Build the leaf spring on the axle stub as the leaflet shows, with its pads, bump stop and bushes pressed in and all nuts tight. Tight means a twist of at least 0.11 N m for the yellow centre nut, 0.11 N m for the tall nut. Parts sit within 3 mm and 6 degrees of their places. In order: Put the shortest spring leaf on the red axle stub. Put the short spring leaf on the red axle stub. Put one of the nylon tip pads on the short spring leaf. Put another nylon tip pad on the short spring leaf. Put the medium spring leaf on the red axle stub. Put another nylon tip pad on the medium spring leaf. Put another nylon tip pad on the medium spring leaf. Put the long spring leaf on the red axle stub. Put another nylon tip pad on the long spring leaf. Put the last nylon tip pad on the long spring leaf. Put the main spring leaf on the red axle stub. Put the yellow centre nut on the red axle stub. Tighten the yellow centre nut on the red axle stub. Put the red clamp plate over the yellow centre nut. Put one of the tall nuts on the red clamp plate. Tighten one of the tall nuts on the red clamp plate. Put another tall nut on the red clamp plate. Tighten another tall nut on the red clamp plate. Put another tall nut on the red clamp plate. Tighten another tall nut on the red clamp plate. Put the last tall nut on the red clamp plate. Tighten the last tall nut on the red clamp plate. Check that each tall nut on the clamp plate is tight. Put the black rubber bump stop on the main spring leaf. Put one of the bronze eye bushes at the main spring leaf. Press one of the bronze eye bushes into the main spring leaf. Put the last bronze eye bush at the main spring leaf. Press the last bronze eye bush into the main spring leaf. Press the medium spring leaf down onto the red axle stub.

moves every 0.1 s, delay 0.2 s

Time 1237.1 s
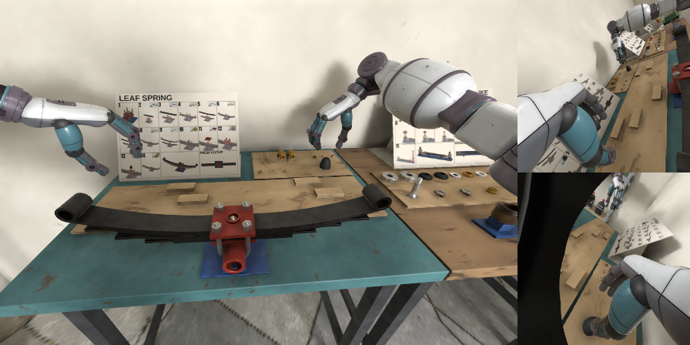C531 R558567412499600499400499491056t521520653i534596654m509596654e610534314 L412553356519597518431526432057t521481653i530403655m506404655e329521232 E496531

R504516504
R501514502
R499511501
R498509501
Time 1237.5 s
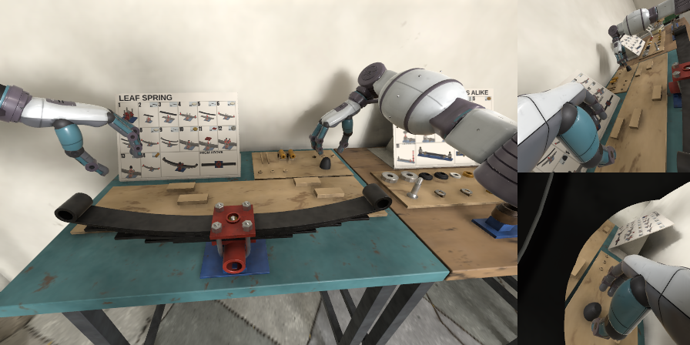C531 R561574416500600500400500492056t521520653i534596654m509596654e606537316 L412552356519597518431526432057t521481653i530403655m506404655e329521232 E496531

hold
R499502500
hold
hold
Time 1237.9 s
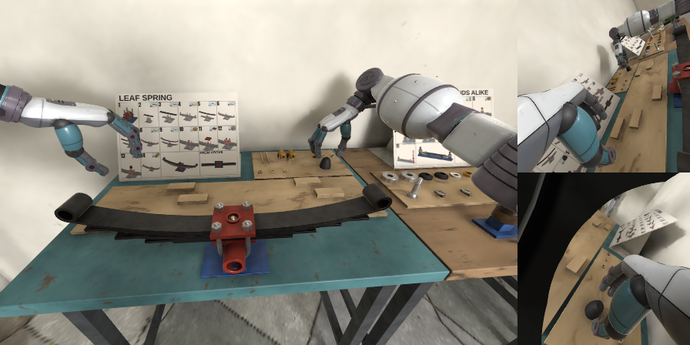C531 R560577416500600500400500492056t521520653i534596654m509596654e606539316 L412552356519597518431526432057t521481653i530403655m506404655e329521232 E496531

R500503500t500503500i500497500m500497500
R499507501t500505500i500498500m500498500
R498512501t500501500i500499500m500499500e500502500
R498514501t500502500i500499500m500499500
R499514501t500509499i500495500m500495500
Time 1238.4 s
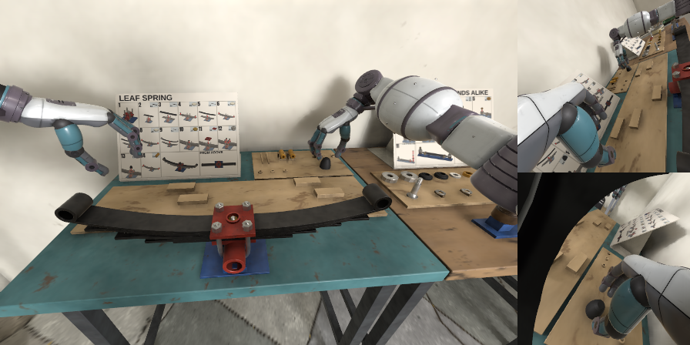C531 R560579416500600500400500492051t522523653i534594654m509594654e606540316 L412552356519597518431526432057t521481653i530403655m506404655e329521232 E496531

R500513501t500501500i500499500m500499500
R500509500t500498500
R500506500
hold
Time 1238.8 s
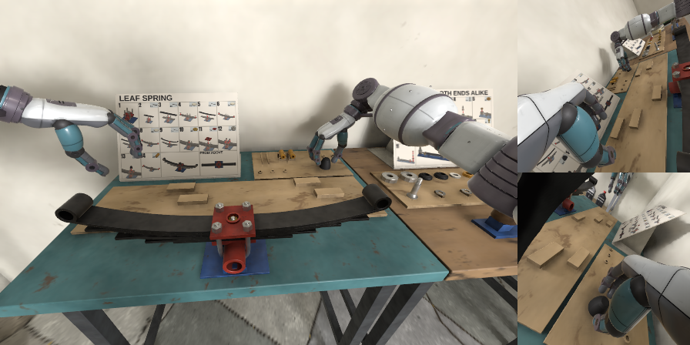C531 R560585417500600500400500492045t522526653i534592654m509592654e606542316 L412553356519597518431526432057t521481653i530403655m506404655e329521232 E496531

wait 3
Rt500501500i500499500m500499500
Rt500505500i500495500m500495500
hold
Rt500504500i500495500m500495500
